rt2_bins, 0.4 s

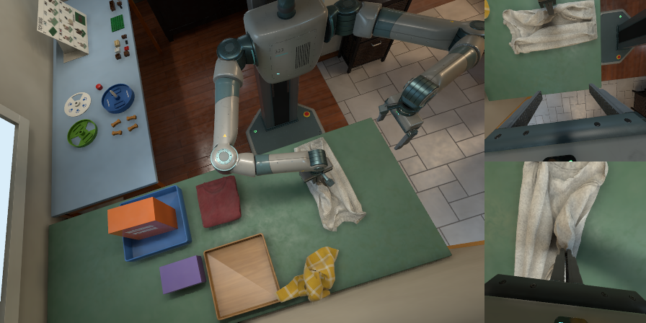R 569 -48 45, 0 7 -100, 12 -99 -7, 4. L 541 240 264, 0 0 -100, -100 -3 0, 120. Base. Camera 898 -292 1244, -40 -4 -91, 27 95 -16

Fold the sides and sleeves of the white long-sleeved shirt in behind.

0 128 143 121 122 129 128 255 128 128 128 128 128 128 15 128 128 128
